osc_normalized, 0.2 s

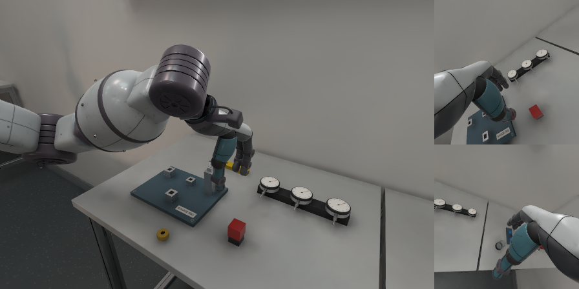R 655 -272 297, 0 0 -100, 100 0 0, 119, tips 21 -13 152, 30 130 154, 6 130 155. L 650 83 141, 0 -1 -100, -96 -29 1, 63, tips 22 -17 154, 30 -99 155, 6 -102 155. Camera 364 -251 439, 53 72 -45, 81 -59 0

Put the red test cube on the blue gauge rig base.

[0.000, 0.000, 0.000, 0.000, 0.000, 0.000, -1.00, 0.000, 0.000, 0.000, 0.000, 0.000, 0.000, 0.000, 0.000, 0.000, -0.077, -0.213, -0.169, 0.001, 0.002, 0.048, 0.10, 0.000, -0.013, 0.000, 0.000, 0.022, 0.000, 0.000, 0.022, 0.000]
